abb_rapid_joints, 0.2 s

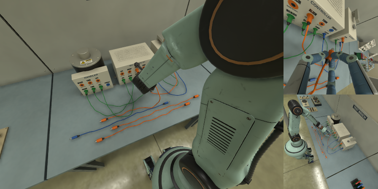R joints -12 7 136 75 -42 24, 459 -62 197, 63 -51 -58, -32 -86 41, 10, tips 0 -15 147, 8 5 144, -11 10 146. Torso joints 280. Base. Head -22 55. Camera 39 183 669, 53 -22 -82, -38 -93 0
MoveAbsJ [-12.0,7.2,136.3,75.2,-42.0,23.9], vmax, fine, tool0;
g_MoveTo 10.5;
Set_thumb [0.0,-15.4,146.8];
Set_index [8.1,4.5,143.9];
Set_middle [-11.4,9.9,146.3];
Set_torso [280.0];
Set_base [0.0,0.0,0.0];
Set_head [-22.1,55.1];

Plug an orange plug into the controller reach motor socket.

MoveAbsJ [-12.5,8.1,136.8,65.7,-38.9,27.9], vmax, fine, tool0;
g_MoveTo 0.0;
Set_thumb [0.0,-6.6,142.7];
Set_index [4.8,2.8,142.1];
Set_middle [-3.4,-1.1,141.3];
